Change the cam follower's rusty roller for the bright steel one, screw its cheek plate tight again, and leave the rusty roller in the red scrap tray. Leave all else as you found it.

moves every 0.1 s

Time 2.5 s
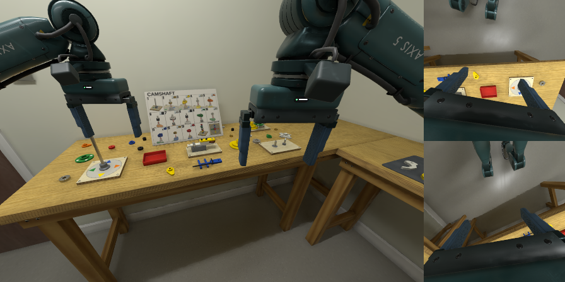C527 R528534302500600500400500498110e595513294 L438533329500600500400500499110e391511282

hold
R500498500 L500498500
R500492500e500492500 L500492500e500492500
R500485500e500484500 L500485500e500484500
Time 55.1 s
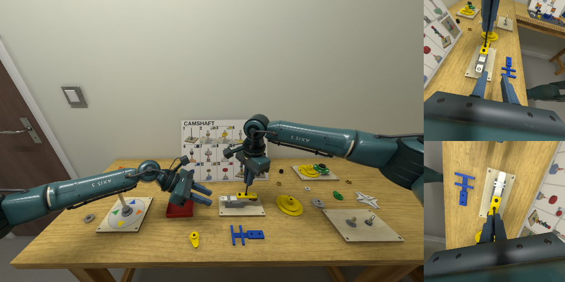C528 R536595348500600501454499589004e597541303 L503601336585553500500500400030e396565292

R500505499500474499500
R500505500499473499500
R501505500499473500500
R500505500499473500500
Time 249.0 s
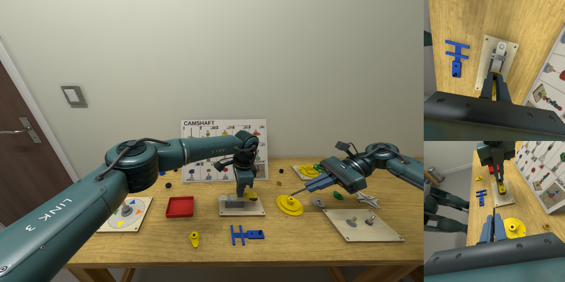C528 R582592338418558499499500600004e631562263 L530608346500600500498500600009e465546309

hold
hold
hold
hold
L500500499500511500500
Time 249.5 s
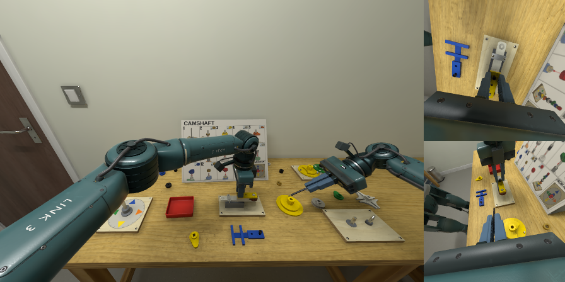C528 R582592338418558499499500600004e631562263 L530608347500600500498500600017e465546309

L500500500500535500500
L500500500500552500500
L500500500500557500500
L500500500500558500500
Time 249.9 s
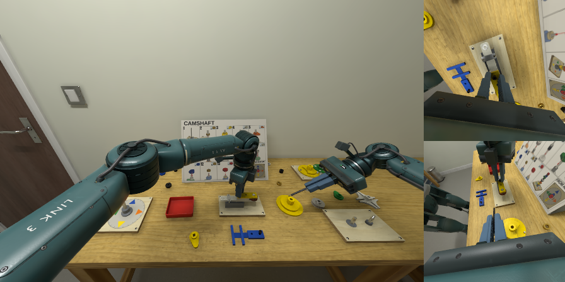C528 R582592338418558499499500600004e631562263 L530608347500600499562500579017e465547309

L500500500500558500500
L500500500501558500500
L500500500501559500500
L500500500500559500500
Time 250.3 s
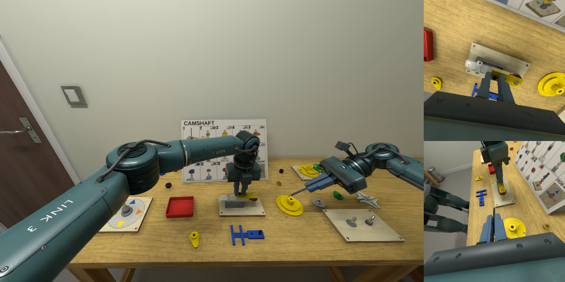C528 R582592338418558499499500600004e631562263 L529608347500600500600500500017e465547309

L501501500500558500500
L501500500500558500500
L500500500500559500500
L500500500500559500500
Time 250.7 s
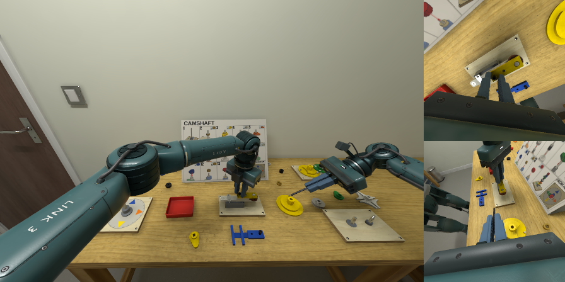C528 R582592338418558499499500600004e631562263 L530608347500600500563500422017e465548309

L500500501500559500500
L500500501500547500500
L500500500500523500500
hold
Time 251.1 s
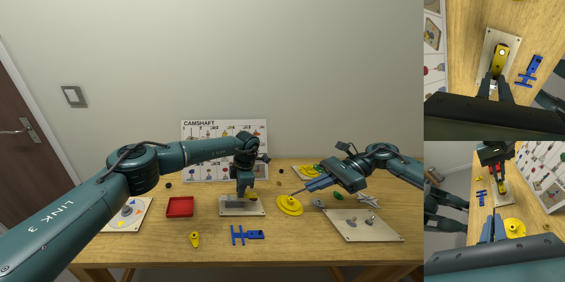C528 R582592338418558499499500600004e631562263 L530608347500600500503500400017e465548309

hold
L500500500500500500500
hold
hold
L500500500500500500496
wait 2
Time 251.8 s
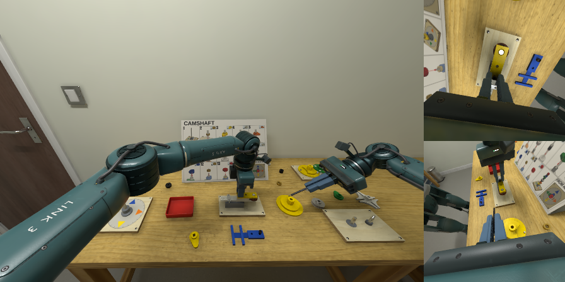C528 R582592338418558499499500600004e631562263 L530608347500600500502500400013e465548309

L500500500500500500497
hold
L500500500500500500497
hold
